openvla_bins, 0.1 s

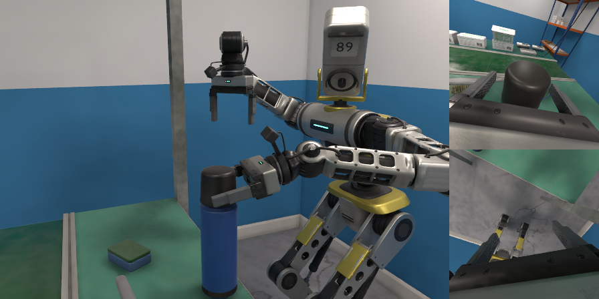R 22 -89 1027, 1 97 24, -87 -11 49, 110. L -22 80 715, -95 29 -12, -19 -24 95, 110. Camera 476, -1 -97 -24

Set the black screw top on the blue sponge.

128 128 128 128 128 128 255 128 127 128 128 128 128 162
